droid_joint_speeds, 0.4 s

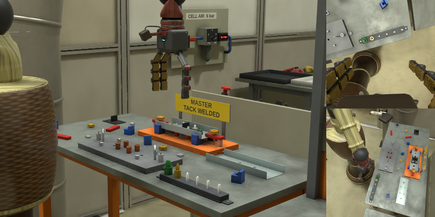R joints 33 10 31 101 0 38 -33, 459 -276 276, 0 0 -100, 0 -100 0, 132. Torso joints 407. Base. Camera -214 -1511 530, 45 87 -20, 89 -46 0

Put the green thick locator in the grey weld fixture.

[0.02, -0.01, 0.00, 0.01, 0.01, 0.00, -0.02, 0.00, 0.000, 0.109, 0.176, -0.001]
